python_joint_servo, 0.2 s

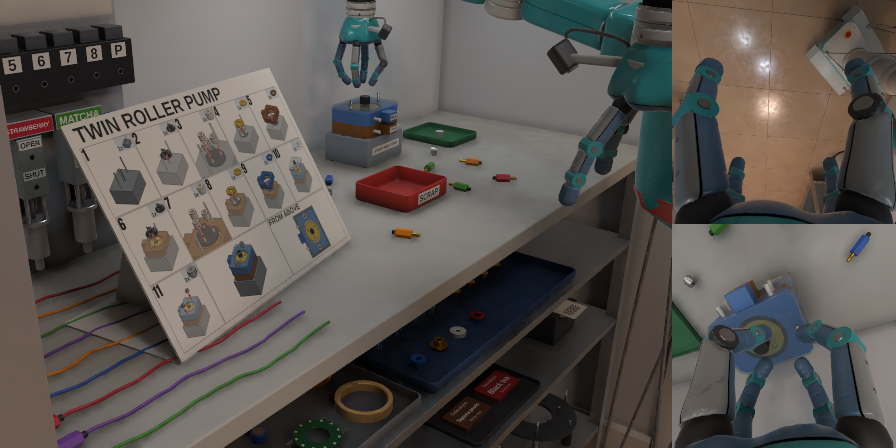R joints 86 85 -83 47 104 -95 6, 460 -666 177, 0 0 -100, 90 -43 0, 35, tips 0 -25 123, 24 0 123, 0 24 123, -25 0 124. L joints 88 69 -50 105 -72 112 -30, 418 280 265, 0 0 -100, 0 -100 0, 126, tips 0 73 123, 73 0 123, 0 -73 123, -73 0 123. Torso joints 408. Base. Camera 808 845 484, -18 -91 -37, -98 19 1
right.servo_j([1.495, 1.475, -1.455, 0.820, 1.811, -1.652, 0.107])
right.gripper.move(0.035)
right.move_thumb(0.000, -0.025, 0.123)
right.move_index(0.024, 0.000, 0.123)
right.move_middle(0.000, 0.024, 0.123)
right.move_ring(-0.025, 0.000, 0.124)
left.servo_j([1.531, 1.205, -0.866, 1.826, -1.253, 1.953, -0.520])
left.gripper.move(0.126)
left.move_thumb(0.000, 0.073, 0.123)
left.move_index(0.073, 0.000, 0.123)
left.move_middle(0.000, -0.073, 0.123)
left.move_ring(-0.073, 0.000, 0.123)
torso.move(0.408)
base.move(0.000, 0.000, 0.000)

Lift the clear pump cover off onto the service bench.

right.servo_j([1.466, 1.478, -1.449, 0.724, 1.809, -1.656, 0.090])
right.move_thumb(0.000, -0.024, 0.123)
right.move_index(0.025, 0.000, 0.124)
right.move_ring(-0.026, 0.000, 0.124)
left.servo_j([1.531, 1.205, -0.866, 1.825, -1.253, 1.953, -0.521])
